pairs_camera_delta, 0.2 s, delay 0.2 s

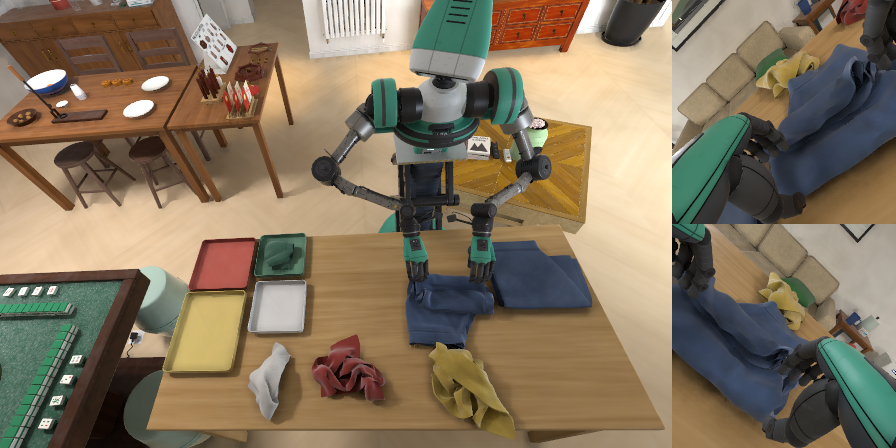R 296 167 1155, 12 76 64, 11 63 -77, 52, tips 15 13 124, 21 80 126, 4 80 125, -12 81 121, -27 83 109. L 476 169 1140, 6 76 65, 16 -65 74, 52, tips 15 -13 124, 21 -80 126, 4 -80 125, -13 -80 121, -27 -83 109. Base. Camera 1108, -9 -61 -79

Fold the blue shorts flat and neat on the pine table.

R: position x=+1 y=+3 z=+3 grip=-1 thumb thumb_x=+0 thumb_y=+1 thumb_z=+0 index index_x=+0 index_y=+0 index_z=+0 middle middle_x=+0 middle_y=+0 middle_z=+0 ring ring_x=+0 ring_y=+0 ring_z=+0 | L: position x=+1 y=+3 z=+1 grip=-1 thumb thumb_x=+0 thumb_y=+0 thumb_z=+0 index index_x=+0 index_y=+0 index_z=+0 middle middle_x=+0 middle_y=+0 middle_z=+0 ring ring_x=+0 ring_y=+0 ring_z=+0 little little_x=+0 little_y=+0 little_z=+0 | base forward=+0 left=+0 turn_left=+0.0
